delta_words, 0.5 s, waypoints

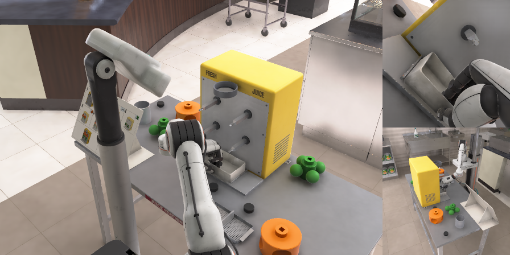R 84 1090 1302, 40 92 -3, 65 -26 71, 0, tips 21 56 175, 31 73 178, 8 74 177, -14 61 79, -31 59 72. Base. Camera 1135, -1 56 83, 100 1 0

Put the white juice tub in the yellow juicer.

R right 6 up 2 away 7 tipaway 0t505532486i497480491m499481488r500500499l501500501 B500500500
